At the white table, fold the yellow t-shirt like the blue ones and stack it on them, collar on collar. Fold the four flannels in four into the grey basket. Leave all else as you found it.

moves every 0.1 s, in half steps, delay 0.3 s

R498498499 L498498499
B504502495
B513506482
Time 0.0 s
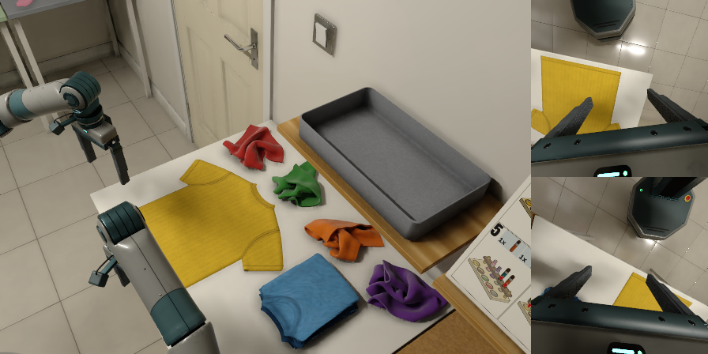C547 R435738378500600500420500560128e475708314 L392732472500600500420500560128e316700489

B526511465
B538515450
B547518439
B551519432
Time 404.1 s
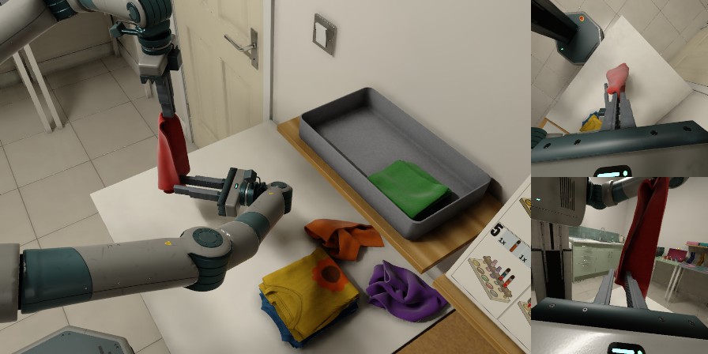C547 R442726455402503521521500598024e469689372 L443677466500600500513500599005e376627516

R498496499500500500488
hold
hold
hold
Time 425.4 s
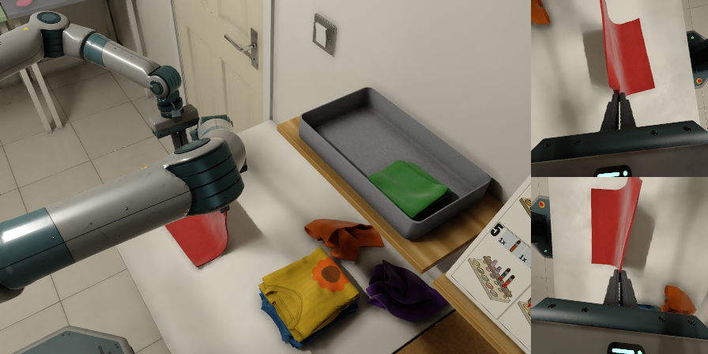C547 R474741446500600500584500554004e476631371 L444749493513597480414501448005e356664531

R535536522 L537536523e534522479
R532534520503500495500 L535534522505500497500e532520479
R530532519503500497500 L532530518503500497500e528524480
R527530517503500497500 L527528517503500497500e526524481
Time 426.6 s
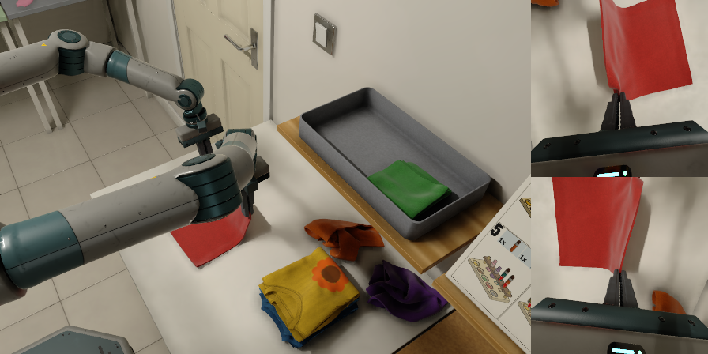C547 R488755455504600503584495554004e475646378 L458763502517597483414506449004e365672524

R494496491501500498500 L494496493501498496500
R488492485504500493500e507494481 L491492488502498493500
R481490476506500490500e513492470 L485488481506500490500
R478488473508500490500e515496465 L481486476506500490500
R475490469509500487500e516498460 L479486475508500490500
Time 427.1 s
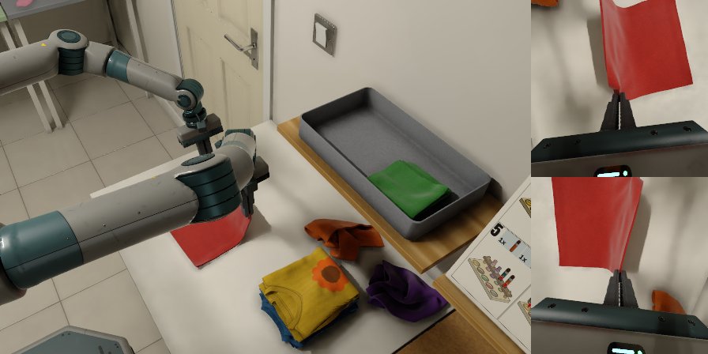C547 R487755454506600504584493554004e475644377 L457763502519597483415508448004e364672525

R475492469509500487500e515502463 L476490473507500488500
R471494468510500485500e513496463 L476490471508500485500
R469496469510500485500e509494473 L472492472508500485500
R465496470512500482500e506492482 L469492471510500485500
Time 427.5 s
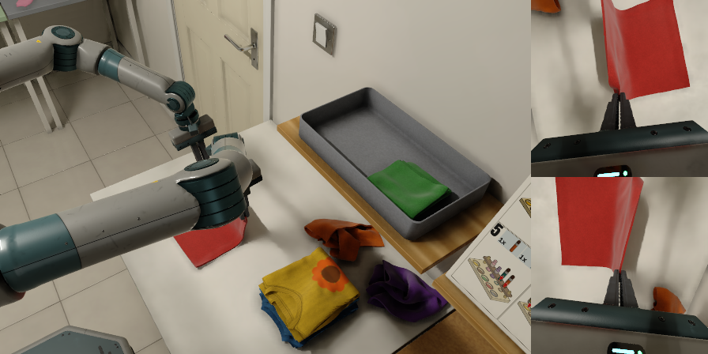C547 R484754449513599508583485554004e478643370 L454761498525596487416515449004e359670528

R461500469511500480500e508508477 L466494474510500483500
R459504470513500480500e510528475 L464498473511500480500
R459510470513500478500e510540475 L462502473515500477500e449536512
R457518470515500477500e507544486 L461508471516500475500e444558507
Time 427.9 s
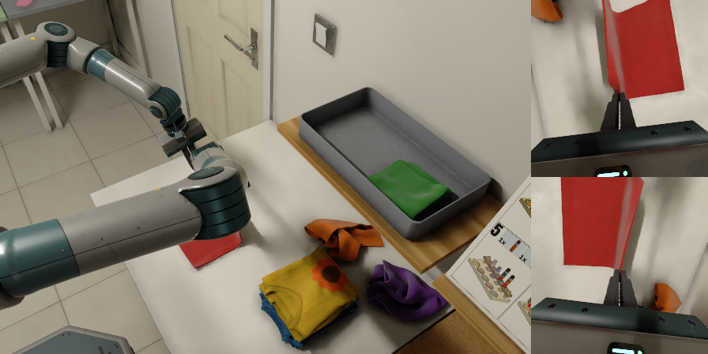C547 R478753445523596515581473553004e479641366 L450760494533594493417525450004e353670531

R457520472515500477500 L462510473516500475500e438578500
R457526470515500477500 L462512475516500473500e436584494
R458526474517500477500 L464512474516500475495e437590488
R460528474515500477500 L464514474516500475500e438588484
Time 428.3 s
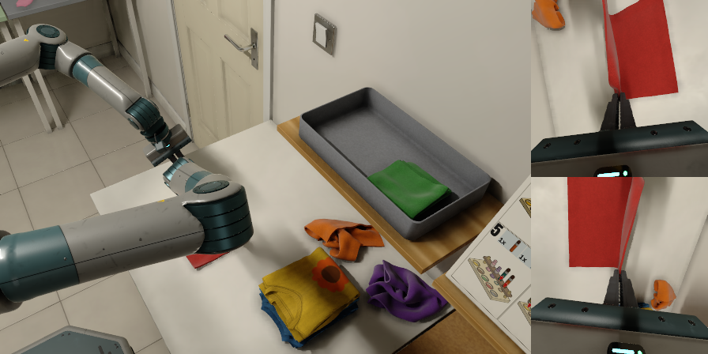C547 R471756440535591522576459550004e481647362 L443762489546589501422540453004e344677533

R460528474515500479500 L466516474515500477500e440588479
R464528474513500480500 L467518478515500479500e441586474
R465530476512500482500 L468522480513500480500e442582470
R467532478510500483500 L470522479512500482500e441580466
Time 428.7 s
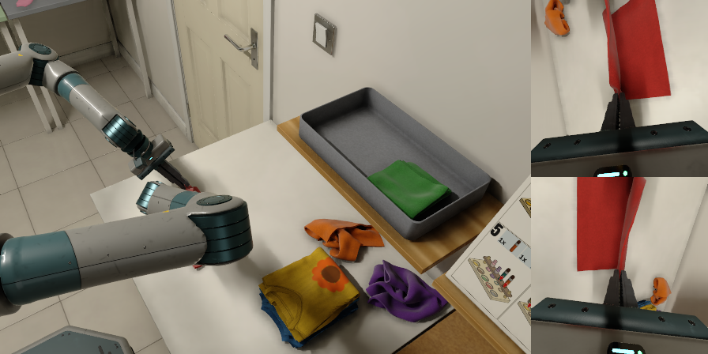C547 R466760436545585529571447546004e480657363 L438764486556582507427553456003e333691531

R470532479510500485500 L471522479512500482500e441578464
R472530481508500485500 L474522480510500485500e444574461
R473528483509500487500e482536532 L474522482509498487500e448566462
R471528485508500490500e474498571 L477520483506498490500e455556464
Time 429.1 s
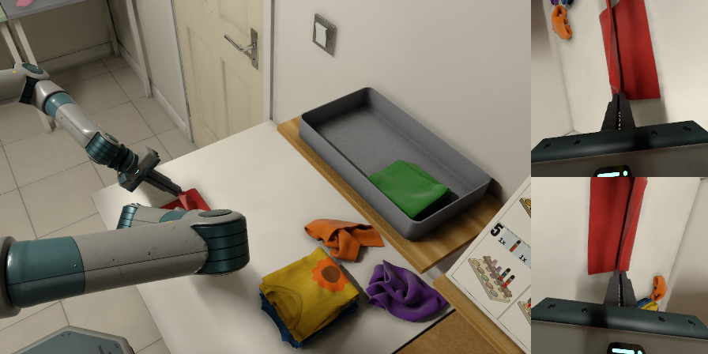C547 R459766432554577535564436542004e478668365 L433768482565575513434564461003e323705526

R475526484506500492500e464466605 L479518485506500490500e461546469
R482522486504500493500e460462606 L482518486504500493500e466538472
R488516487502502493500e465474584 L483516490504500493500e470532475
R493512489e476490550 Le481522482
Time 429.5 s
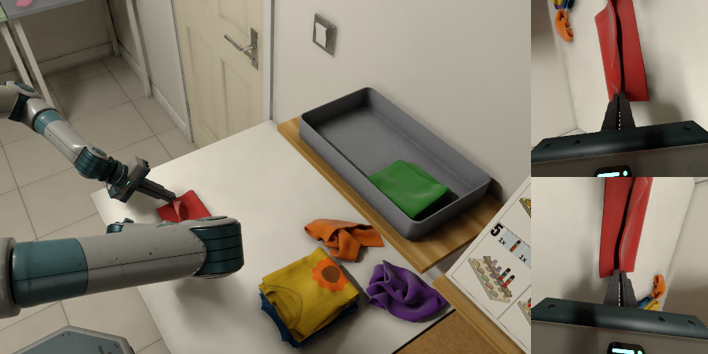C547 R455771430558572539560430539004e475670374 L429772480570570516439570463003e315714520

R496506493
hold
hold
L499498496502500499500
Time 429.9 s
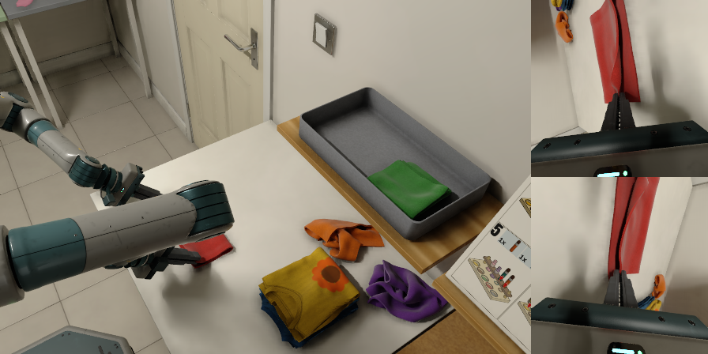C547 R453774428560569539558428538004e470667385 L427774479572567517441572464003e311719517

hold
hold
L499498498
hold
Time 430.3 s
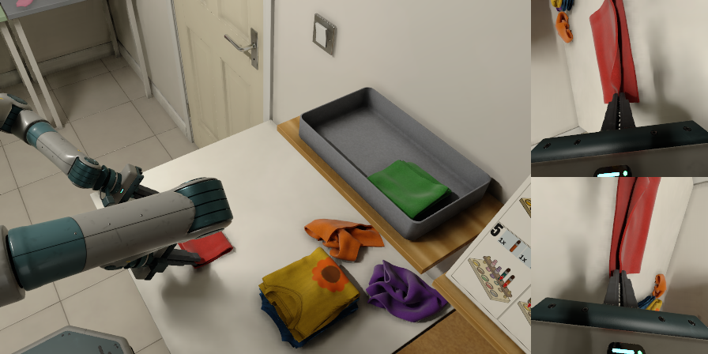C547 R453774428560570539558428538004e470667385 L427774478572567518441572465003e311719517

hold
R501498498 L500498500
hold
L500498500
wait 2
R497500495 L499500498
R495500495 L497500497e494508491
R492502494 L497500495e488514487
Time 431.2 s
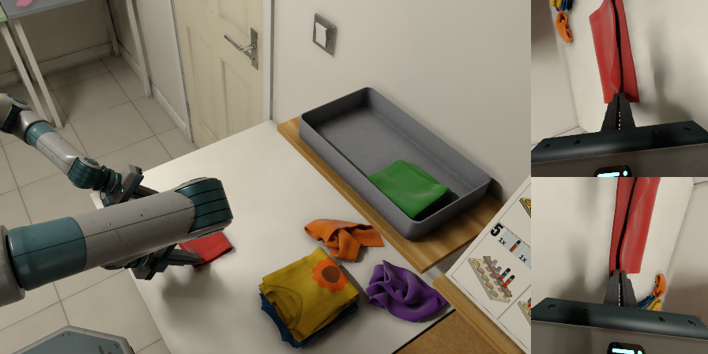C547 R453774428560570539558428538004e470667385 L427774479572567518441573465003e311719517

R492500494500500500510 L495500495500500500515e486516485
R492498492499500502500e506502490 L494496493499500502511e491514488
R494494491499500504500e513498478 L492492494497502505500e496508493
R496494493499500504500e515496477 L494492493
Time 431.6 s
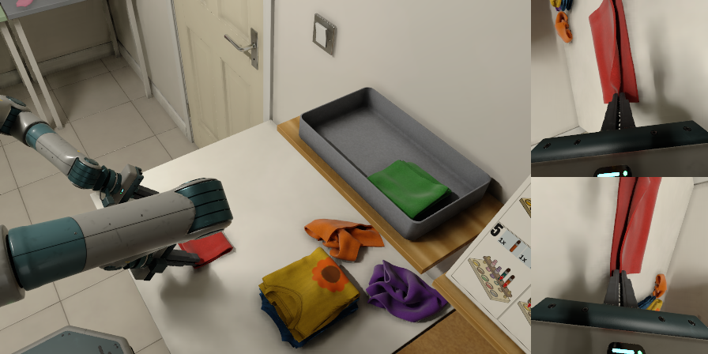C547 R452774428560570539558428538009e470668385 L426774478572567518441572465014e309720515

R496494493499498504500e510496483 L495494495497500505500
R487494491494498510500e514494474 L489492490494500510500e504502499
R479490485490500517504e523490456 L480488487490500517504e505504497
R472482481484500525500e531480440 L472480481484500525500e512504497
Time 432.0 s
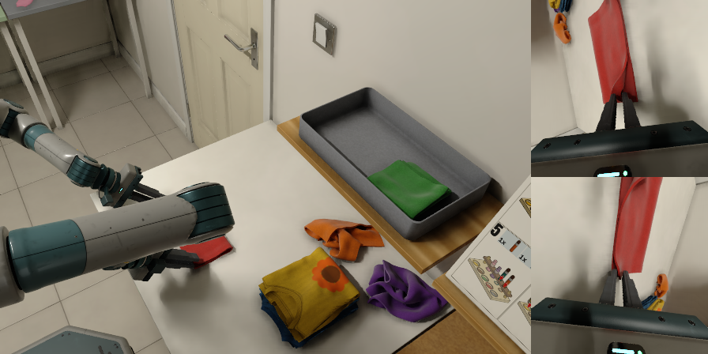C547 R451774427558572538560430539014e471668383 L425774478570570516438570464014e308721514

R469476477481500530500e532472435 L467476478481500530500e518500499
R472470481481500528500e528468443 L468472482483500529500e522494506
R477468485484500525504e524468450 L468470490488498526503e525484514
R481464491485500523500e521472453 L467466499490498523500
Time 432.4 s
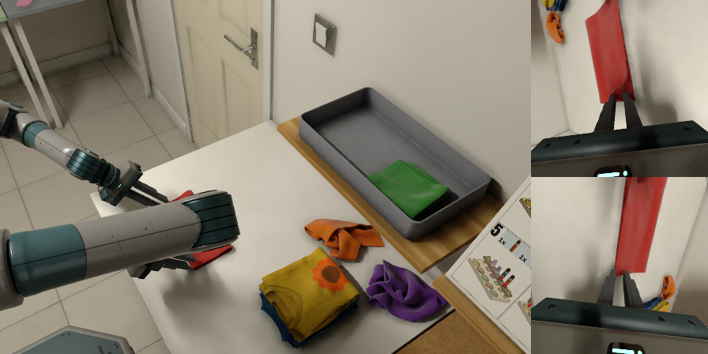C547 R448771424550581532568441544018e475665375 L422771475561578511431560459018e309722514

R481460491486500525503e519468454 L462460506492496525500
R481454493484498525500e517452462 L455452510491496529500
R482448496483496527503e513436472 L450444514492498531505
R486442502485486523500e507424481 L445436519493500529500e521468523
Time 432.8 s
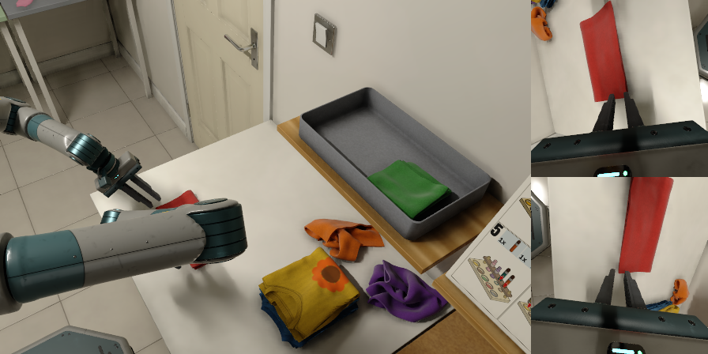C547 R444766422537590524575455549025e479661367 L416766475549587505424546455021e313718517

R488440507486476518504 L443430526498506523500e506446538
R491438513489468513500 L441426528501508518500e494438541
R494440518490466511500 L443424534504512515503
R497446521492468508500 L445426533504512514500
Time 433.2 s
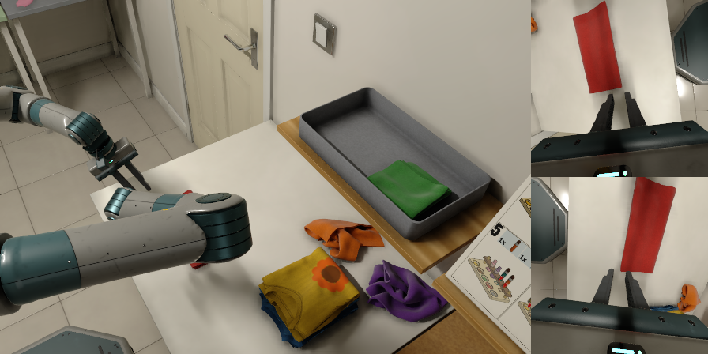C547 R442757423524596518577470557032e480649363 L408756478535594502418532453026e315712522

R498450523492470508504 L449430534503510512500
R499458521492474508500 L453436531503508512500
R501464518493480506500 L460446527503506510500
R499476513497486505500 L474464517
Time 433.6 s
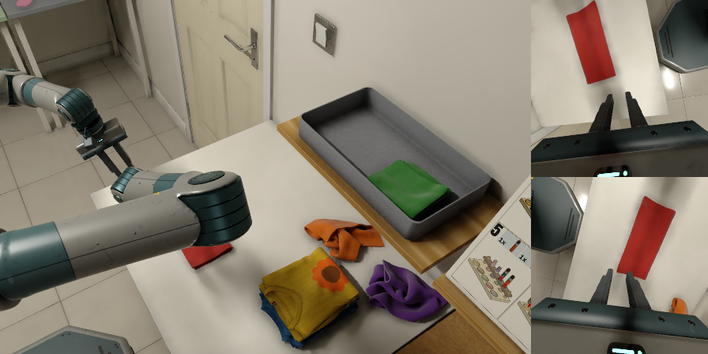C547 R441748426515598516566478572036e480637363 L399744484528596502412526459029e313700529

hold
L496492499501502502500
R501498496500500500500
hold
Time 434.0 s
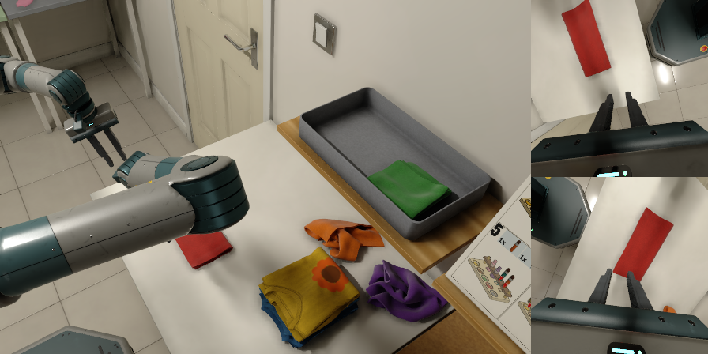C547 R441743429511598515559482579036e479632363 L393737488524597502410523462029e310694532

hold
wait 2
R499500498
L499498496
hold
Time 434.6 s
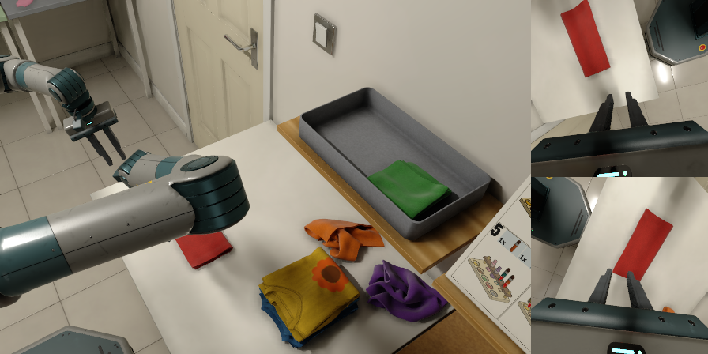C547 R442744429511598515559482579036e479632363 L393737488523597502410522462029e310694532

hold
R499498504498494501504
R499500513496486499500
R502500522496478499500
R501502529494474500500
R502504531494472500500e487492535
R503506532494468500500
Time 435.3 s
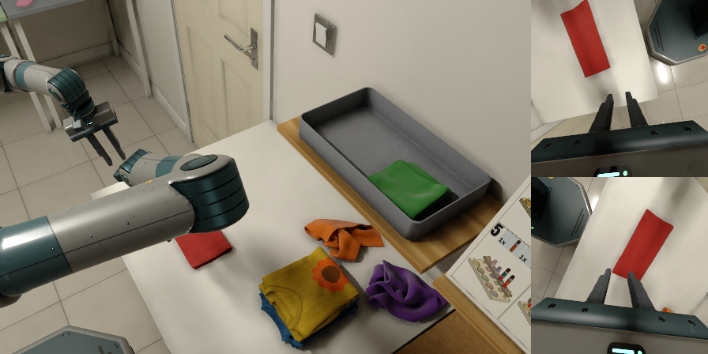C547 R442744430510599514556483581040e478631365 L393737487523597502410522462029e310694532

R503508534494466500500
R504510536494462500505
R504514538491460498500
R504518538491458498500
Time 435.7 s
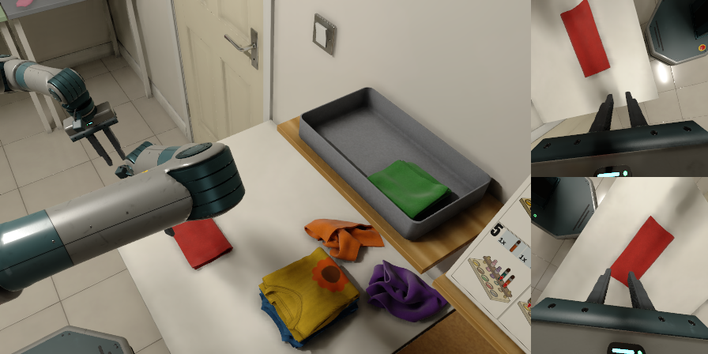C547 R442745437508599511539487591040e476630371 L393737488523597502410522462029e310694532

R504522538489458499500
R504524538490456501500
R506526538492456500500
R505526536491454498504
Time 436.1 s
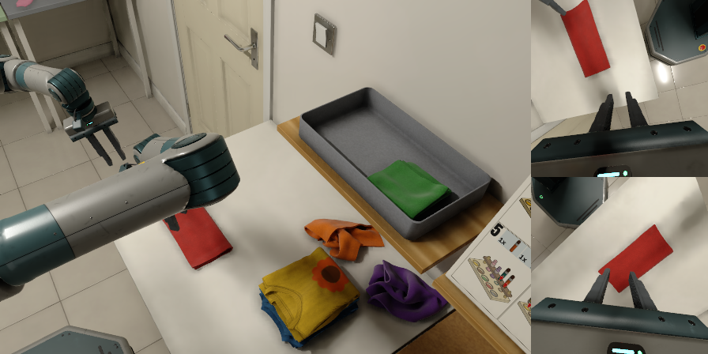C547 R443747443506599508519491598045e473632378 L393737488523597502410522462029e310694532

R507530533491454498500e481532544
R505530534492454500500e480532543
R507536533494456502497
R505540534497456503500
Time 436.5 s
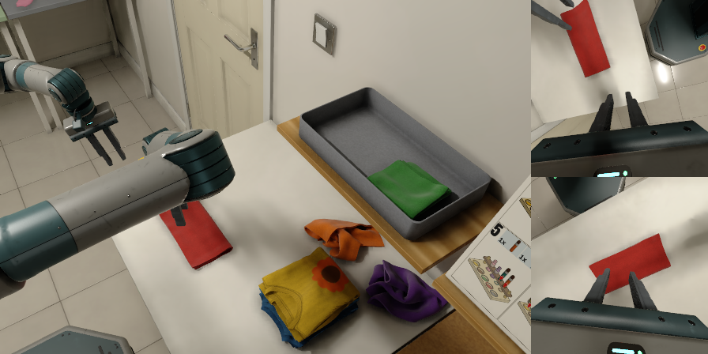C547 R444752449505600503493497600049e471637384 L393737488523597502410522462029e310694532

R506546531499458504500
R505550528499460504500
R504554522499462504500
R502554514499466504500
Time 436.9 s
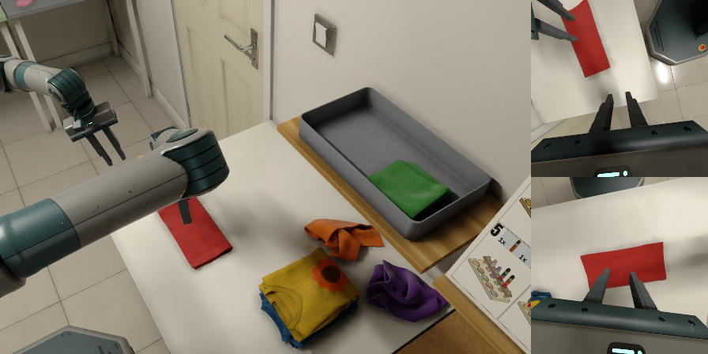C547 R445759456503600500465501594046e469644390 L393737488523597502410522462029e310694532

R500554508501476502500
R501554502501486502500
R499552498
R499548496
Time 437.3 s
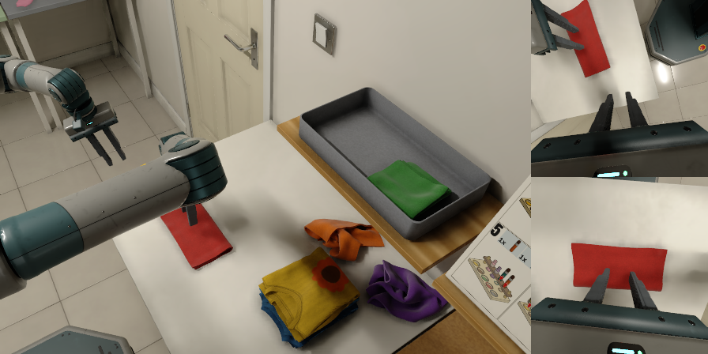C547 R446767459500600499449501586046e467653392 L393737488523597502410522462029e311694532

R499532498
R499518498
hold
hold
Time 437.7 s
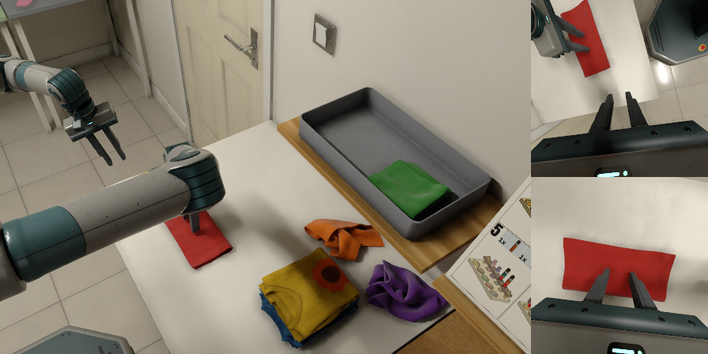C547 R446777459499600499445500583046e466660393 L393737488523597502410522462029e310694532

hold
hold
R499502498
hold
